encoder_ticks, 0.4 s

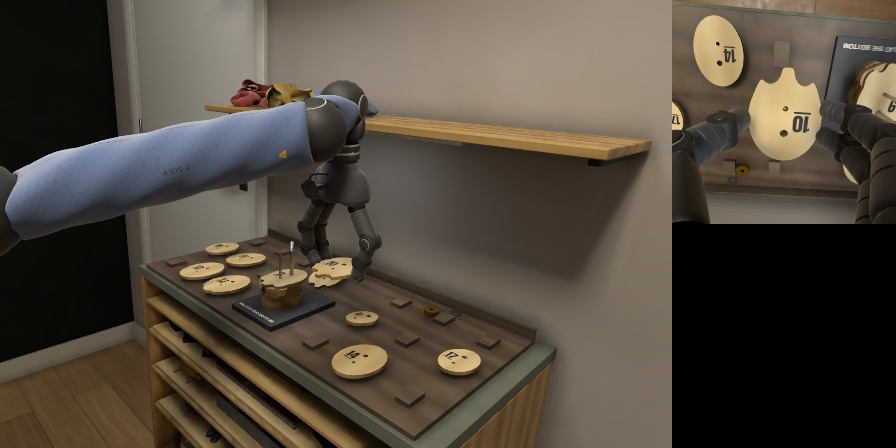R joints 35 8 33 74 -39 -109 -71, 857 -562 147, 3 0 -100, 24 97 0, 67, tips 0 -45 177, 15 44 178, -15 45 178. Torso joints 946. Base. Camera 179 -941 441, 83 48 -28, 51 -86 4
2444,2136,2423,2887,1608,804,1240,67,0,-45,177,15,44,178,-15,45,178,946,0,0,2048

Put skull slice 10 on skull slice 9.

2453,2085,2379,2928,1629,759,1276,52,0,-30,174,15,32,176,-15,33,176,946,0,0,2048
